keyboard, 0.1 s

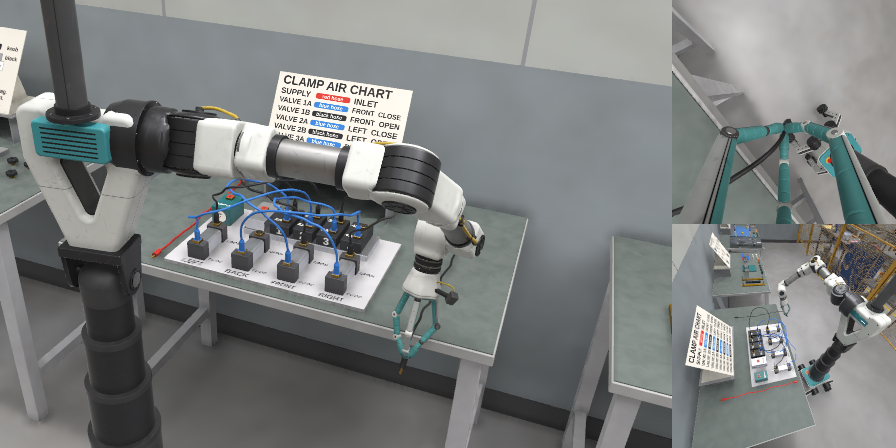R 206 964 1162, -13 97 -20, -97 -16 -16, 3, tips 0 -7 200, 6 3 199, -9 5 200. Base. Camera 1803, 2 48 87, 100 -5 0

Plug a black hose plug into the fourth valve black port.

> d1 r19 s3 i1 q2 l1 x3
